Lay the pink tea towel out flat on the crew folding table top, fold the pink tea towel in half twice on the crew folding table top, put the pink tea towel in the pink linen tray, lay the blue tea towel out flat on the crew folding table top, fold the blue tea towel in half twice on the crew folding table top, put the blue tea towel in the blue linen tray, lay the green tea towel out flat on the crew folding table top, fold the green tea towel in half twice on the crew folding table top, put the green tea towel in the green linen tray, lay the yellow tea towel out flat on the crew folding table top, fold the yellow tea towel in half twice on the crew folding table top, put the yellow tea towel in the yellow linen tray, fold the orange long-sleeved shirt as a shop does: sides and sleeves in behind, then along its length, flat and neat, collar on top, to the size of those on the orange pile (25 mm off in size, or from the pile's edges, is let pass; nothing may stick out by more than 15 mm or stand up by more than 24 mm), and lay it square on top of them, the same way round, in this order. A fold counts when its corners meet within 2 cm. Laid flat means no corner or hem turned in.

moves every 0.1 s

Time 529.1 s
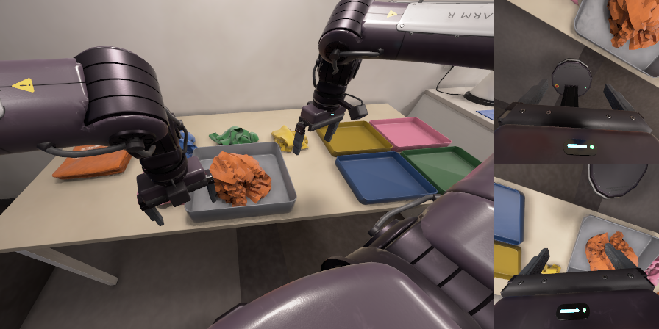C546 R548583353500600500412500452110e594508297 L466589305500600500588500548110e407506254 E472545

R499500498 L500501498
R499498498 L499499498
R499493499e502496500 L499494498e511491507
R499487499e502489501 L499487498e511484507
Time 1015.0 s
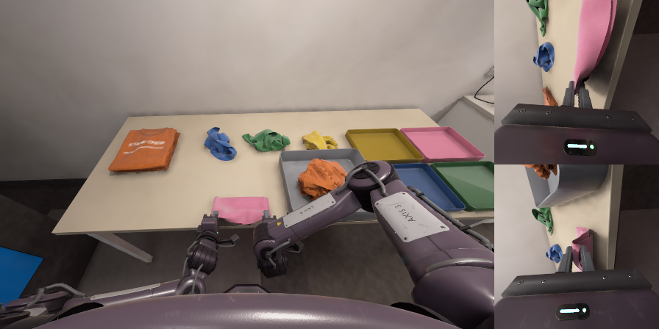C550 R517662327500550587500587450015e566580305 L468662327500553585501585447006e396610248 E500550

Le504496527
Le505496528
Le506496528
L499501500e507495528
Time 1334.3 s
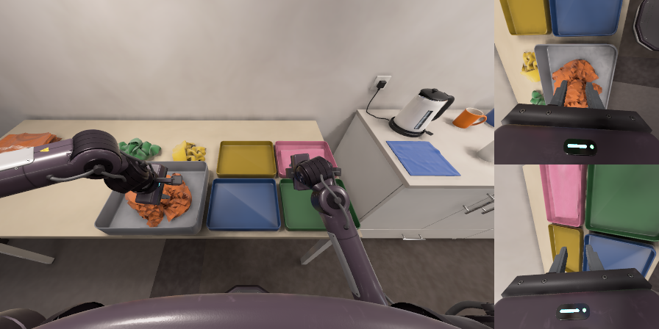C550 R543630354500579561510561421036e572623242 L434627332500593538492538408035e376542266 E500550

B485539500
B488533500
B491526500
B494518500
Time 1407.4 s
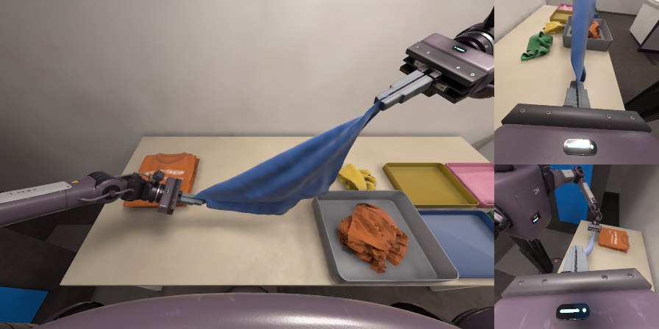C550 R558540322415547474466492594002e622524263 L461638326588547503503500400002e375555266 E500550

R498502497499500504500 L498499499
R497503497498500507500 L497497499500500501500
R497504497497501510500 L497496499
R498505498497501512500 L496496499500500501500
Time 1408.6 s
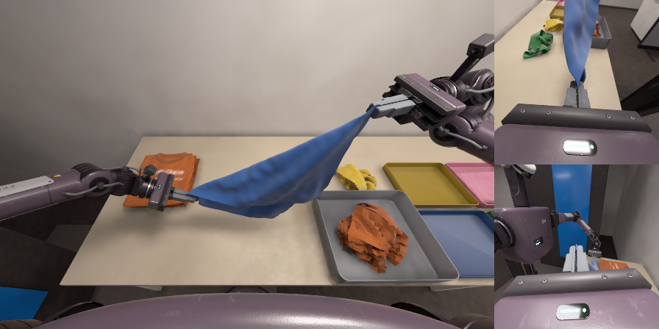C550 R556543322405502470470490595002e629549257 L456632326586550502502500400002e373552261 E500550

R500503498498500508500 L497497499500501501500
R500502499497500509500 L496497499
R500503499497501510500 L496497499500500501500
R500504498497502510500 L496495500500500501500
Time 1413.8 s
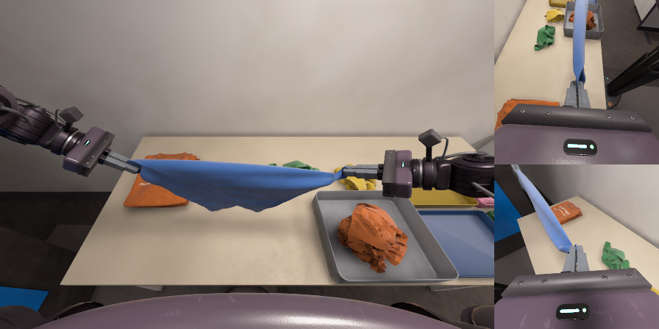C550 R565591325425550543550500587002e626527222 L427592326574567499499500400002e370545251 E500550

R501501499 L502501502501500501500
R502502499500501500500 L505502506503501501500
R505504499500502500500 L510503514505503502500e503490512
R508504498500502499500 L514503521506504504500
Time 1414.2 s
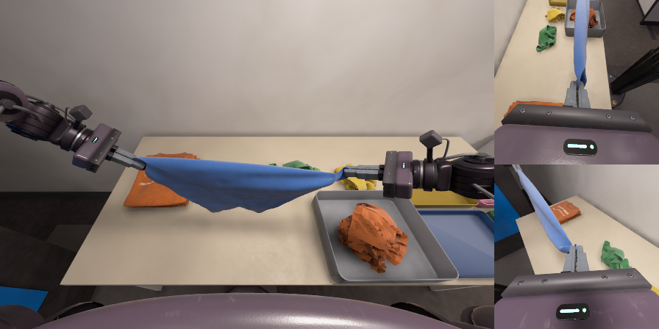C550 R567592326426550545552500586002e627527221 L430592331572569500496505400002e371543253 E500550

R509504498500503499500 L516502525507504505500
R509504499499503499500 L517504526508504505500
R508504498499503499500 L517504527509505505500
R508504498 L517503527509505505500
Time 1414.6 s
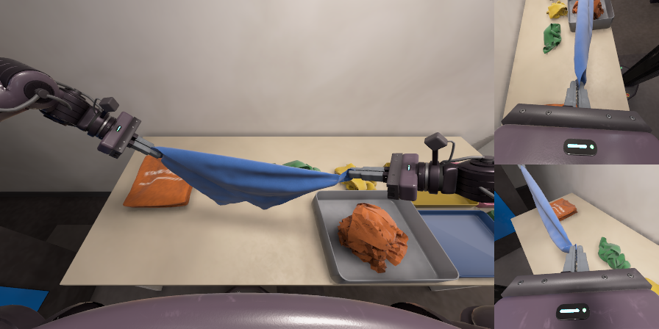C550 R570594325429552547555500583002e625526220 L437593343567574503488515402002e375539263 E500550

R507504498500502500500 L517504526509504505500
R508504498500503500500 L517504526508504505500
R508504498499503499500 L516505527508505505500
R508504499499503499500 L516505527509505505500
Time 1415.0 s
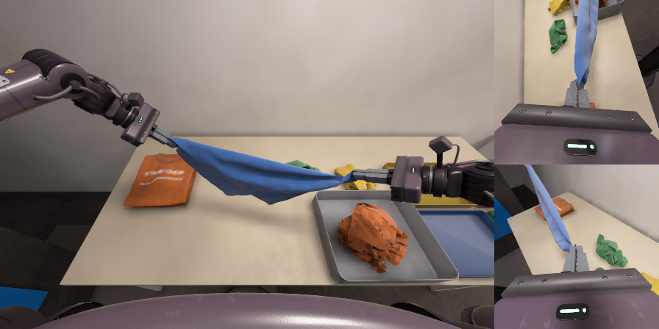C550 R573595325431553549558500581002e625525219 L444595355561579508479526406002e380535274 E500550

R507504500500503499500 L516505528509504505500
R507504499500503499500 L517504528508504505500
R508504498500503499500 L517505527508505505500
R509505497499503499500 L516505527509505505500e521491522
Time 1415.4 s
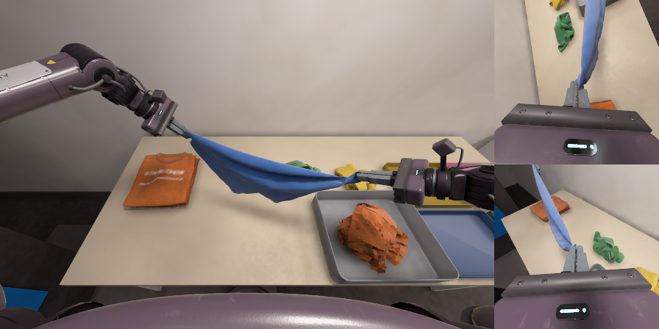C550 R576596325433554552561500579002e624524218 L451597367557581513471534410002e388533284 E500550

R509505498499503499500 L516505526508505505500
R508504498 L516503525508505505500
R508504498500503500500 L516503525509504505500
R508504498499503500500 L516501526509504505500
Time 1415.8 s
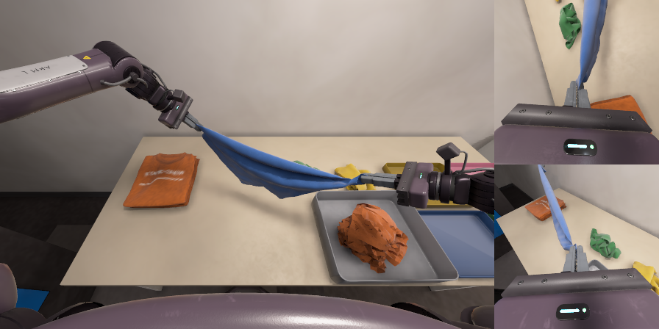C550 R581599325436555554565500576002e623523217 L459599380551584520461543418002e397531292 E500550

R507503498499503499500 L517502526508505505500
R508504499500503499500 L518503527508505505500
R507504499500503499500 L517504528509505505500
R507504498500503499500 L516503529509504505500
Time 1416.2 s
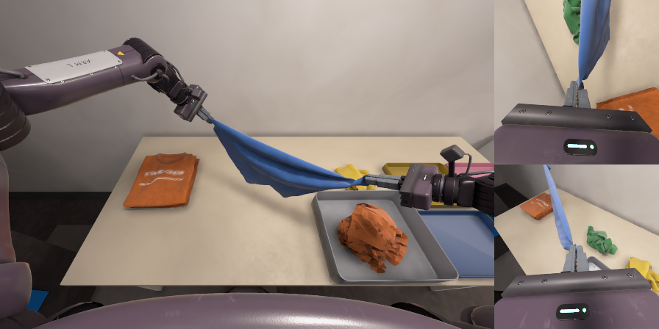C550 R584600325439556557568500573002e623523216 L467600393546585526451548427002e409531301 E500550

R507504497499502499500 L515503528508504505500
R507504498499502499500 L515504526508504505500
R507506500500502499500 L514506523508504504500
R507509501500502499500 L512509519508503504500
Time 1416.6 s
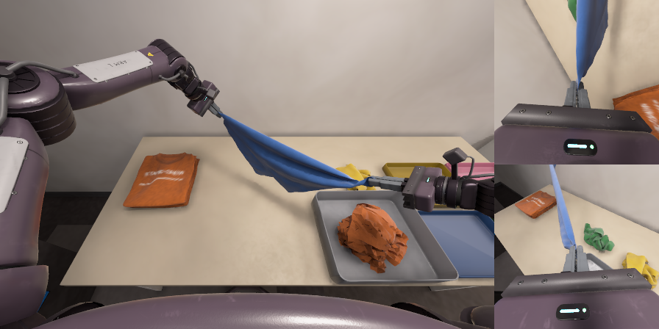C550 R587602325441557558570500571002e623522216 L473602403542585532444552435002e422533307 E500550

R505512504 L509512515507501503500
R504514507500501500500 L507514511505499501500
R506515509 L505515508505499501500
R506516509 L505515508505499501500
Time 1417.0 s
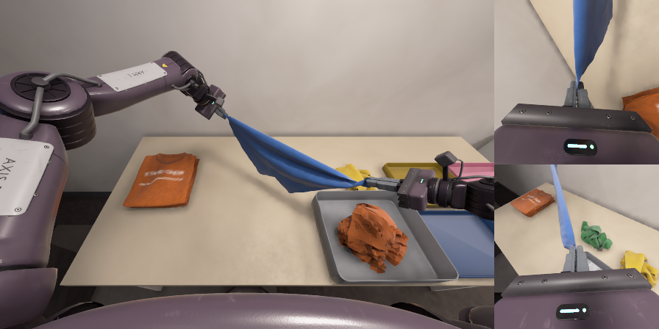C550 R590608328442557558571500570002e625526220 L477607409539583539442555440002e426537309 E500550

R506517508 L506516507505499501500
R506517508 L506516507505499501500
R506516508 L506516507505499501500
R506516507 L506516507505499501500
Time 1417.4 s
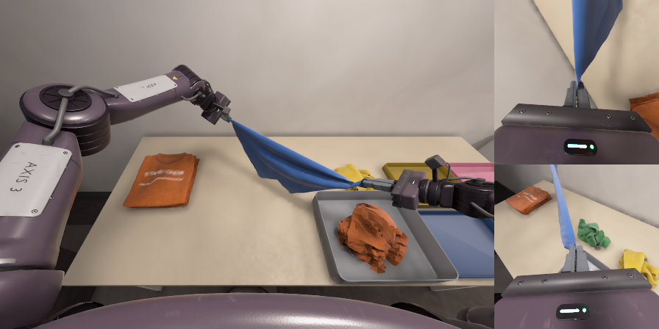C550 R593615332442557558571500570002e628531226 L480614413537581545442558443002e429542310 E500550

R505515507 L505516507505499501500
R504513507 L503515506504498501500
R503509505 L503510504
R502506502 L502506502502500500500
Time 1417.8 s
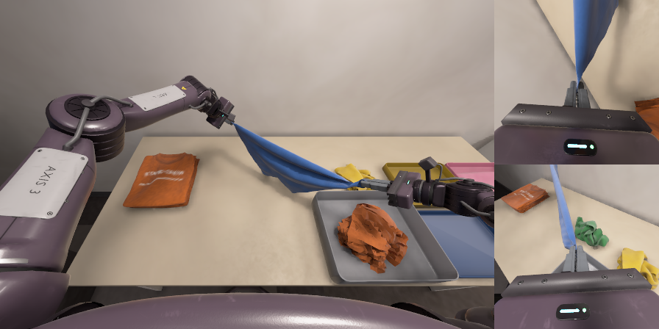C550 R596621336442557558571500570002e629536230 L483621417535579550443560445002e433547311 E500550

L500502500502500500500
R500501498
hold
hold
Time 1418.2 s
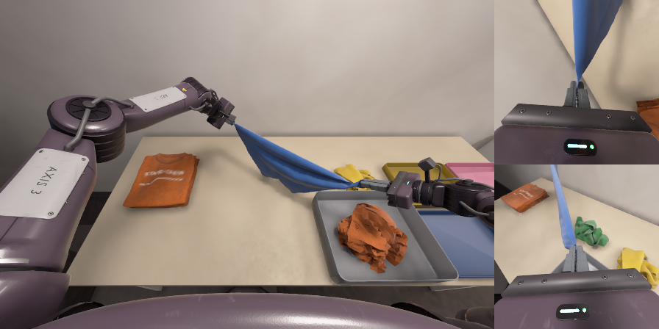C550 R596621336442557558571500570002e630537230 L483621417535578551443561446002e433547311 E500550

hold
hold
R499500499
R499499500 L498501497
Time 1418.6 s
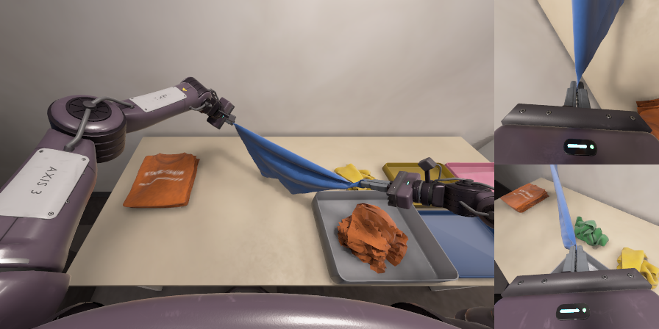C550 R596621336442557558571500570002e630537230 L483621417535579551442561445002e433547311 E500550

hold
hold
hold
hold
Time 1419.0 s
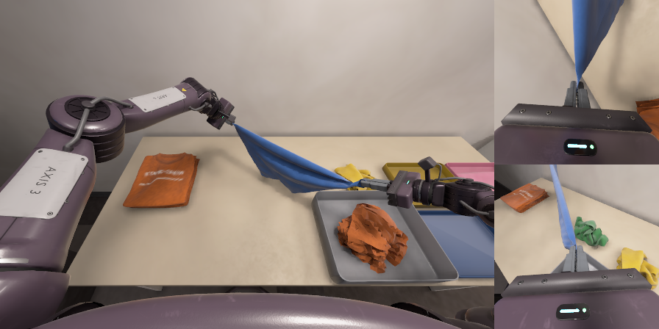C550 R596621336442557558571500570002e630537230 L483621417535579551443561445002e433547311 E500550

hold
hold
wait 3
R499501498
R498503497 L497502496
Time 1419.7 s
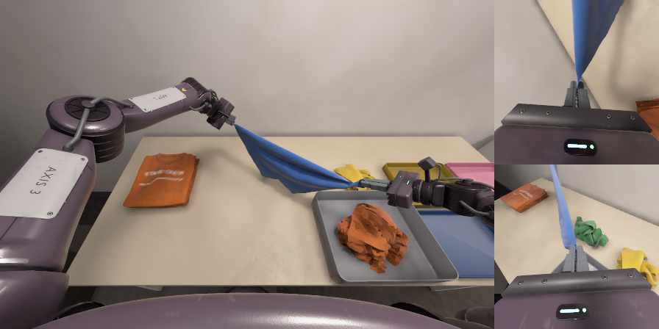C550 R596621336442557558571500570002e630537230 L483621417535579551442561445002e433547311 E500550

R496506495499500499500 L496505494
R493510491499501499500 L493510491499499501500
R490514487498501498500 L491515487e493498499
R490517485498501498500 L489518484499499501500
